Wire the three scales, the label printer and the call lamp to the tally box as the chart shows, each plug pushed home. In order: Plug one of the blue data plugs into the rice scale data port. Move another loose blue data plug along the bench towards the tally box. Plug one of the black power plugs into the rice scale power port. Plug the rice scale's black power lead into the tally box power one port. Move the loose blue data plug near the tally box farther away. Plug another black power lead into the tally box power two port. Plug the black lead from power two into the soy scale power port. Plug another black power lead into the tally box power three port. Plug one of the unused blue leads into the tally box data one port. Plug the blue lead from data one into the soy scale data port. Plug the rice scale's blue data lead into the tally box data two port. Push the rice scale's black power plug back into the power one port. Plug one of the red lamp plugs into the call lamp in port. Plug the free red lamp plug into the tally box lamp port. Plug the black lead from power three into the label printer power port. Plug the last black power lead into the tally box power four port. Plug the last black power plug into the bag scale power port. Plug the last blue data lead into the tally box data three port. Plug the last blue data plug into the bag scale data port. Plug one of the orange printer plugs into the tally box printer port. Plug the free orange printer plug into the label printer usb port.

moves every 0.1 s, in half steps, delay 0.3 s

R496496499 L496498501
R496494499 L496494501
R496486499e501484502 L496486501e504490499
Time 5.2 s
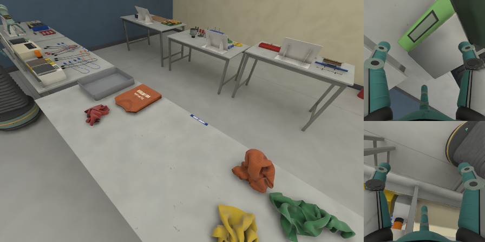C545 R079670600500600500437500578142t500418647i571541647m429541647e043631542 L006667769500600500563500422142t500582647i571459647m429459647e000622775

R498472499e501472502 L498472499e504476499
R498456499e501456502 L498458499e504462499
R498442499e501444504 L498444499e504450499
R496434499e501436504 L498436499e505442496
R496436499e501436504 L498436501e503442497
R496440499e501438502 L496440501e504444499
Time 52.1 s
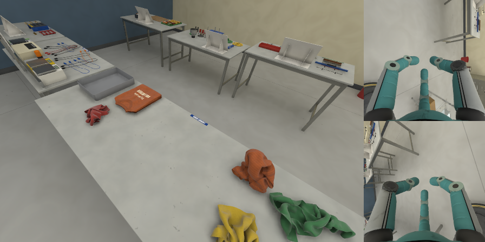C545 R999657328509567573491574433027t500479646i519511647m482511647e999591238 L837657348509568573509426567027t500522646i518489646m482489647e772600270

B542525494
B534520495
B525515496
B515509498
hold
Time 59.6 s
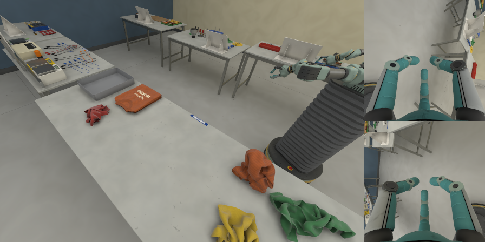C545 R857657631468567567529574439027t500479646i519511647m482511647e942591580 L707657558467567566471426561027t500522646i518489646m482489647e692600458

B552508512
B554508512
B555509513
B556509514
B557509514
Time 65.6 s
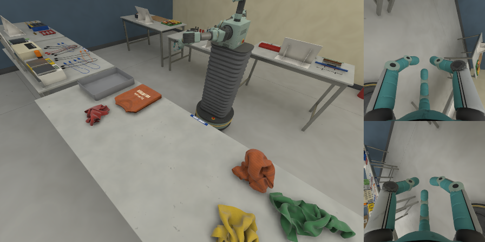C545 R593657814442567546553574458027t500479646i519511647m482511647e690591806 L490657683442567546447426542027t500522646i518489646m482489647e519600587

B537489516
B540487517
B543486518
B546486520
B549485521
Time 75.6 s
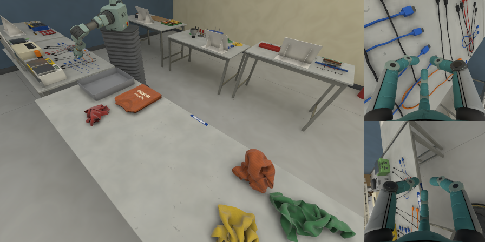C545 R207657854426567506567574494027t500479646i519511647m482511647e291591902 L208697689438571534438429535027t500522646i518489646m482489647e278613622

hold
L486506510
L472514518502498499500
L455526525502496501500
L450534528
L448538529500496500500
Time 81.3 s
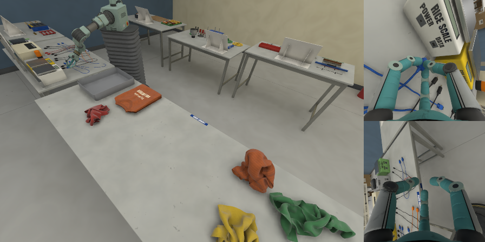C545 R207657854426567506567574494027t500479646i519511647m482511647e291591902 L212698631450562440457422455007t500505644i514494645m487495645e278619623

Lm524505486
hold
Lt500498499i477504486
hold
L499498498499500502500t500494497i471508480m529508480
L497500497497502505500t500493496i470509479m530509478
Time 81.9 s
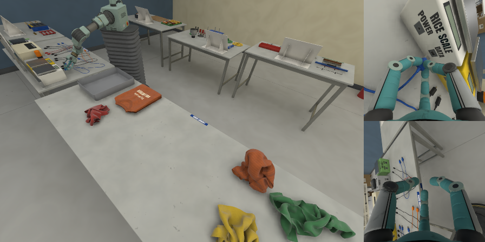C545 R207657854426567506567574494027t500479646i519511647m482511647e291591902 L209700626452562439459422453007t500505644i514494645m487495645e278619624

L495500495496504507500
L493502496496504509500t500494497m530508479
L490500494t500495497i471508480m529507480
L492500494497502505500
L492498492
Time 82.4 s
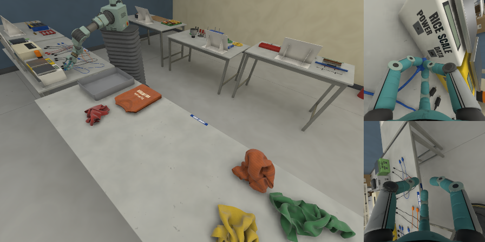C545 R207657854426567506567574494027t500479646i519511647m482511647e291591902 L209700625450561438460421455006t500505644i514494644m487495644e278619624

L494498491t500495498
L493498489t500496498
L493496489
L493496489m530507480
L494496491
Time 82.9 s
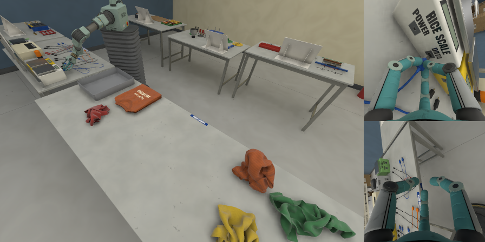C545 R207657854426567506567574494027t500479646i519511647m482511647e291591902 L207700624447558438462418457006t500505644i514494644m487495644e277620624

L494498491i470507480
L494498491
L493498489t500497499
L493496489
L492498488
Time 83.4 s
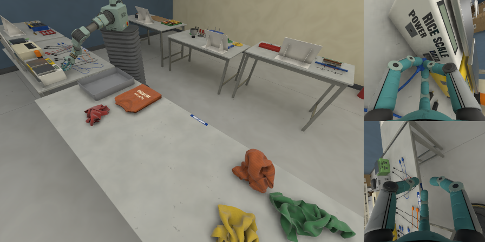C545 R207657854426567506567574494027t500479646i519511647m482511647e291591902 L205700622447558438462418457006t500505644i514494644m487495644e277620624

L492498488
L490498486
L489498484
L487498483
hold
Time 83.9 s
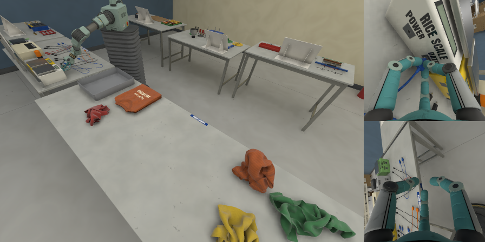C545 R207657854426567506567574494027t500479646i519511647m482511647e291591902 L204700621447558438461419456006t500505644i514494644m487494644e277620624

L490498486501500502500
Lt500498499m530507479
L495498489i470507479
L498500494
L501500498
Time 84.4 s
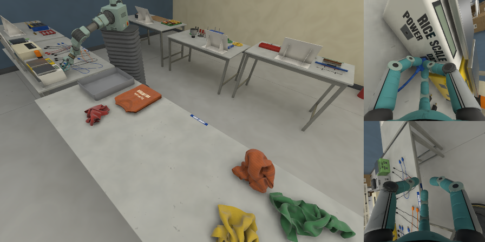C545 R207657854426567506567574494027t500479646i519511647m482511647e291591902 L203700620447558438461419456006t500504644i514494644m488494644e277620624

L504500499
L504500501
hold
L504500499
hold
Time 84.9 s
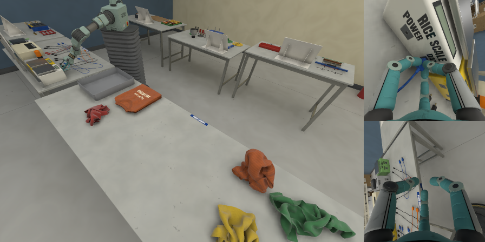C545 R207657854426567506567574494027t500479646i519511647m482511647e291591902 L203700620447558438462419456006t500504643i514493644m488494644e277620624

hold
Lt500499499i484505491m516506491
L504498501t500499500i499500500m501500500
L507498504t500501500i501499500m499499500
L510494508m500499500
L513488519t500502500i501499500m500499500
L517476533502500499500t500503500i502498500m499498500
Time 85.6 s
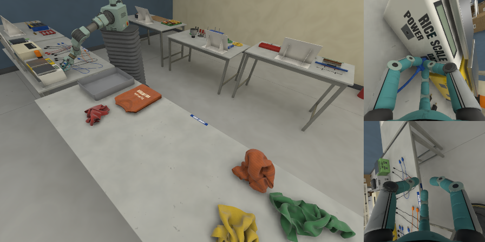C545 R207657854426567506567574494027t500479646i519511647m482511647e291591902 L203700620447558438462418456009t500505644i515494644m486494645e277620624

L516464552515498500500t500513501i507494501m494494500
L512456567529496500500t500514502i508493502m494494501
L501454581548494499500i504496502m496497501
L492458591560494498500t500506501i500500501m500499501
L483464596566494499500i497502501
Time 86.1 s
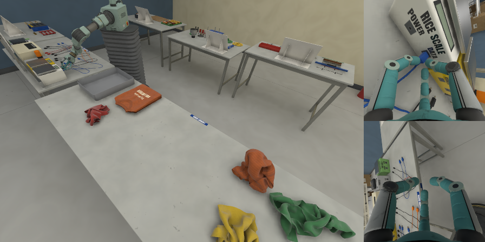C545 R207657854426567506567574494027t500479646i519511647m482511647e291591902 L206697625447560440462420453021t500514645i519490645m482491645e278619623

L475470598570494498500
L467476598569494496500
L461480600571492495500i499500500e479484506
L459482600571492495500
L461484600571492493500
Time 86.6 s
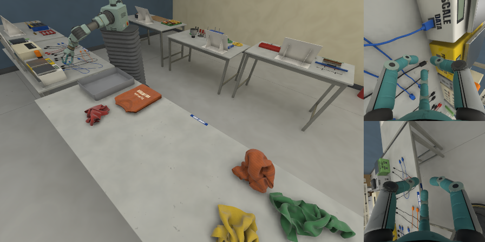C545 R207657854426567506567574494027t500479646i519511647m482511647e291591902 L203691644450580467464446424029t500523646i520489647m481488646e281614622

L463488601571494493500
L465494599570494491500
L468504588566494492500
L472516574560494492500
L479524553548494493500
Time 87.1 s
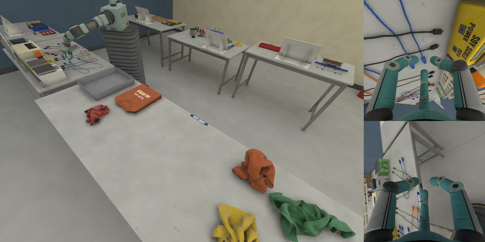C545 R207657854426567506567574494027t500479646i519511647m482511647e291591902 L196689665455589506467489406029t500523646i520489647m481488646e277612623

L487526537536496494500
L493518521522498498500
hold
hold
hold
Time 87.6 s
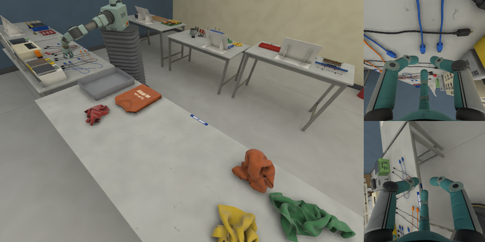C545 R207657854426567506567574494027t500479646i519511647m482511647e291591902 L191693678459584535471525408029t500523646i520489647m481488646e272615625

hold
L496512507
L490526515500498500500
L481542522
L478552525
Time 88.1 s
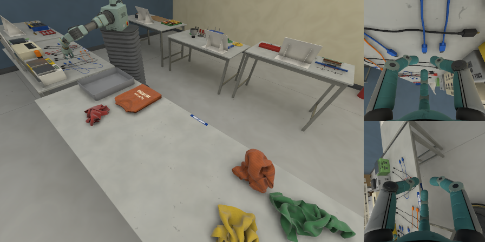C545 R207657854426567506567574494027t500479646i519511647m482511647e291591902 L190694679459583538471528408029t500523646i520489647m481488646e272616626

L478556525
L481554522e460528529
L486546516500498500500
L492536510
L495522505
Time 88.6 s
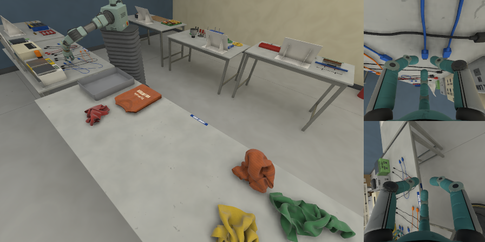C545 R207657854426567506567574494027t500479646i519511647m482511647e291591902 L186703683459583538472528408029t500523646i520489647m481488646e266621630

L501512502500500500500t500500501
Lm499500500
Lt500499501i498503500m503502500
Lt500498501i497504500
L505506503t500498501
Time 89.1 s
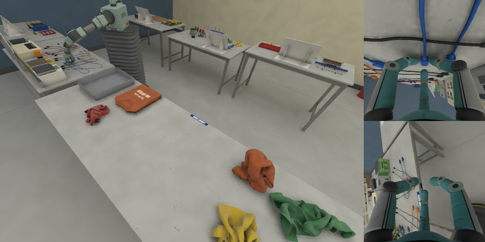C545 R207657854426567506567574494027t500479646i519511647m482511647e291591902 L184708685458583538472528408027t500520645i518488646m481488646e262624633

L505494503t500498501i497503500m504502500
L505480503t500504501i502500500m504502500
L505466503t500504501m504502500
L502456501i502500500m504503500
L504462501m504503500
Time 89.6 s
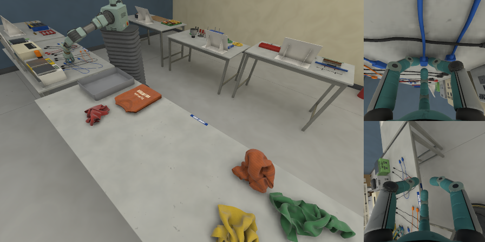C545 R207657854426567506567574494027t500479646i519511647m482511647e291591902 L184708685459583538472528408019t500517646i515490647m484491646e262624633

Lm504503500
Lm504502500
Lm504502500
Lm504502500
Lm504503500
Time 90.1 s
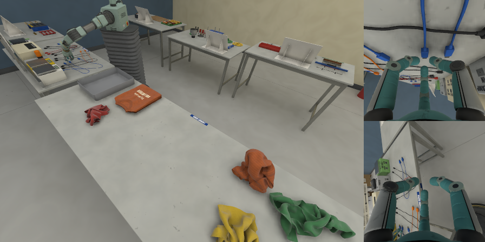C545 R207657854426567506567574494027t500479646i519511647m482511647e292591902 L185702685459583538472528408018t500520647i517490647m490494647e264621631

L501496502t500497499i496503498m504502498
L493494512t500498500i498501500m502501500
L484490525t500495500i496502500m502501500
L470488543500490500500
L460486559500480500500t500496500i496502500
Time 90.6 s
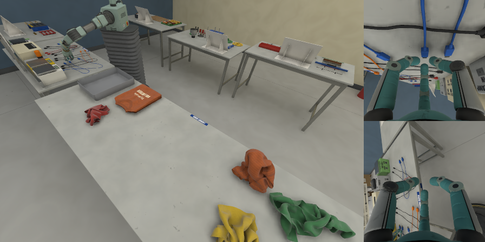C545 R207657854426567506567574494027t500479646i519511647m482511647e291591902 L185702685459583538472528408012t500519646i516491646m496497646e264621631

L453488571500472500500t500495500i496502500
L448490576500466500500t500495500i496502500
L445494579501464502500t500495500i496503500
L441496580501462502500t500495500i496503500
L441498578501462502500t500495500i495503500
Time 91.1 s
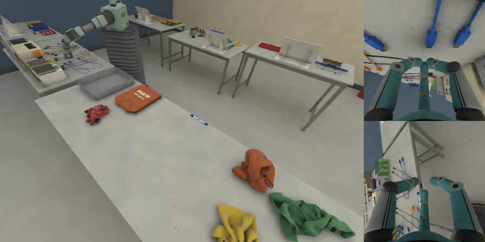C545 R207657854426567506567574494027t500479646i519511647m482511647e291591902 L178701695456583534482528406004t500513646i511493647m497498647e257622636

L439498579500462500500t500494500i494503500
L442500578500462500500t500496498i495503497m504503497
L445502579500462500500t500489494i486508491m513508491
L445506581500462500500t500483489i478512484m520513484
L445510581498462501500t500481489i476513483m522514483
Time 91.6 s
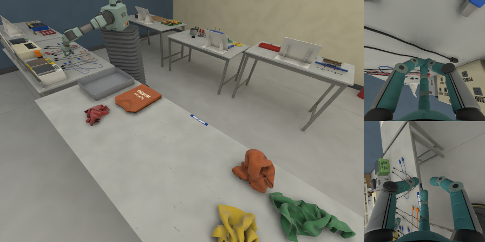C545 R207657854426567506567574494027t500479646i519511647m482511647e291591902 L165701710449583522505528404000t500508648i508495648m495496648e245627649

L443512580499464502500
L442516578499466502500
L447520572501476502500
L453524565
L465524547
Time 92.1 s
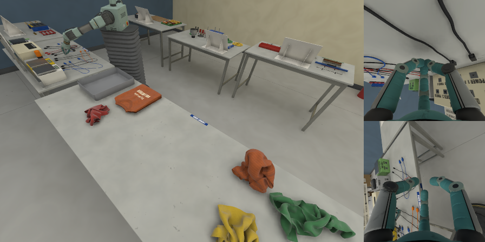C545 R207657854426567506567574494027t500479646i519511647m482511647e292591902 L154703726445583508529528409000t500507646i507497647m496497647e233632669

L477522529
L489516513
hold
hold
hold
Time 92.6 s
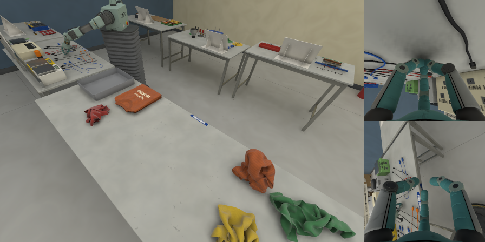C545 R207657854426567506567574494027t500479646i519511647m482511647e292591902 L145708736445583503537528411000t500507646i507497647m496497647e228637688

Lt500486492i483509488m517511488
Lt500491495i489506493m511507493
hold
Li488506492m512508492
Lt500495497i492504495m507505495
Lt500505499i502498498m496498498
Lt500513500i510493500m487494500
Lt500513500i511493500m487493500
Lt500513501m489494501
Lt500511502i507496501
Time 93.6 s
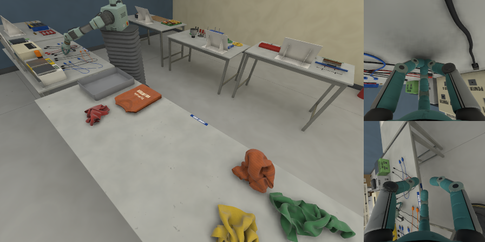C545 R207657854426567506567574494027t500479646i519511647m482511647e292591902 L145709737444583504536528411000t500508646i508496647m495496646e228637690

Lt500510502i506497501
Lt500509503
L503498495i505498501
L503494495t500503502i499502500m504502499
L510478491t500496499i491506497m510506496e494484491
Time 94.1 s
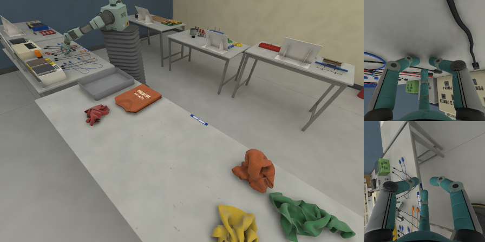C545 R207657854426567506567574494027t500479646i519511647m482511647e292591902 L145708737444583504536528411024t500519645i517490646m482489646e228637690

L517462485t500490496i484510492m515509492
L527442476495508497500t500500501i501499501m497498501
L538434465490520494500i507496503
L548440454483536490500
L553450444476552488500
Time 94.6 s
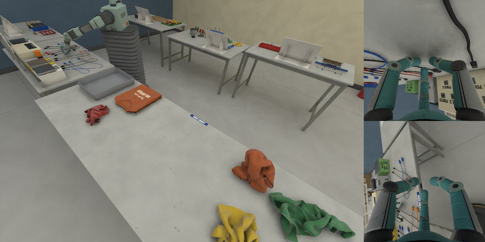C545 R207657854426567506567574494027t500479646i519511647m482511647e291591902 L146706736444583504536528411013t500517644i512493644m490494643e228635688

L558464441470560488500
L560472438468566488500
L560476440466568491500
L560476438465568493500
L560476438464568495500
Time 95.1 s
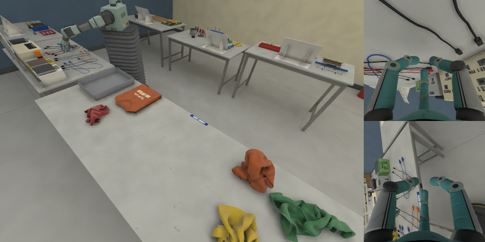C545 R207657854426567506567574494027t500479646i519511647m482511647e292591902 L154696728450586506515515402026t500521647i518490646m482489646e230626673

L560474438464566497500
L559476436465566499500
L557476435464566504500
L559478434465568508500
L561480434465568509500
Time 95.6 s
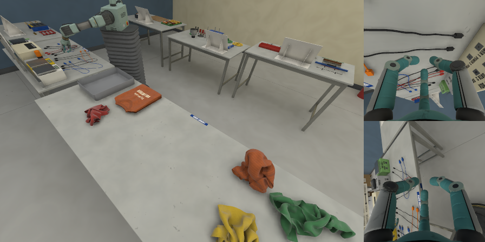C545 R207657854426567506567574494027t500479646i519511647m482511647e292591902 L166691716457590506470492405026t500521647i518490646m482489646e235620659

L563482433466568511500
L561486436466568513500
L561488436469568517500
L561492436470568519500e579486431
L563498433473566522500
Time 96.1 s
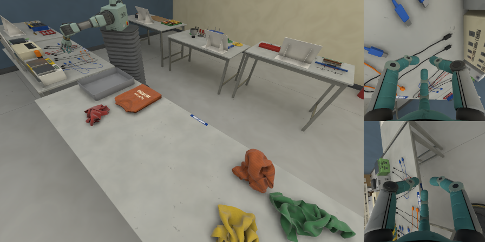C545 R207657854426567506567574494027t500479646i519511647m482511647e292591902 L177687703455589504433469433026t500521647i518490646m482489646e245615646

L563504433473566524500
L563514433476566527500
L559522434479568529500
L552536440481568530500
L542546447481566530500
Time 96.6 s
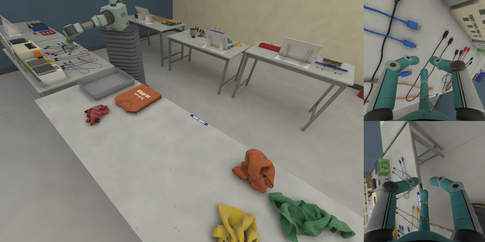C545 R207657854426567506567574494027t500479646i519511647m482511647e291591902 L189687690446584509417449477026t500521647i518490646m482489646e261613632

L531552461485558527500
L518550474488548524500
L509536487494532516500
L505520495
hold
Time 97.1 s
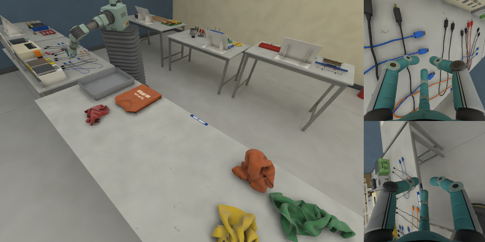C545 R207657854426567506567574494027t500479646i519511647m482511647e291591902 L198694679438574525428433521026t500521647i518490646m482489646e278614623

hold
hold
hold
L488504508
L473512514500498500500
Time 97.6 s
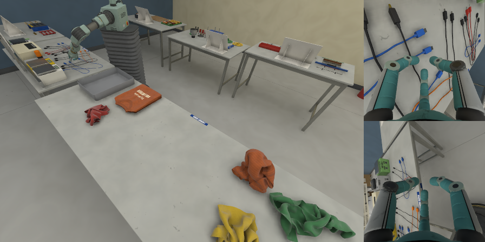C545 R207657854426567506567574494027t500479646i519511647m482511647e291591902 L198699677437571532437429532026t500521647i518490646m482489646e280615622

L454522523
L443528528500496500500
L442536530
L448540529
L463538523
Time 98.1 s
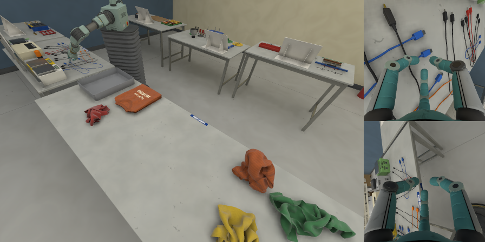C545 R207657854426567506567574494027t500479646i519511647m482511647e291591902 L194701680437571531436429531026t500521647i518490646m482489646e276617624

L478532516
L488520509
hold
hold
Li501497502m498497502
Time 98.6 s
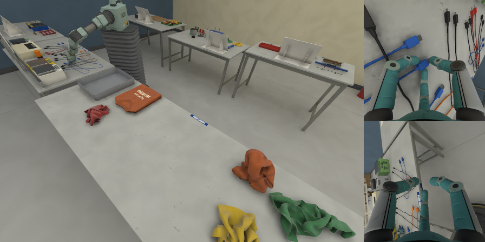C545 R207657854426567506567574494027t500479646i519511647m482511647e291591902 L185708684436571531436429531025t500521647i518491646m482490646e267624630

Li501496502m498496502
Lt500495500i498498502m502498502
Li496499501m503500501
Lt500494500i496500501m504500501
Lt500494499i500497500m500498500
Lt500495500
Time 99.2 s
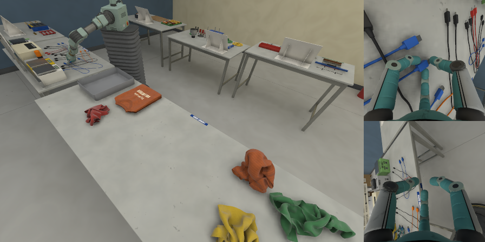C545 R207657854426567506567574494027t500479646i519511647m482511647e291591902 L184709685436571531436429531022t500520647i517493646m483492646e266625631

Lt500495500
Lt500496500
Lt500499500i499497501m501498501
Lt500494496i491502496m509503496
Lt500488492i483507491m517507491
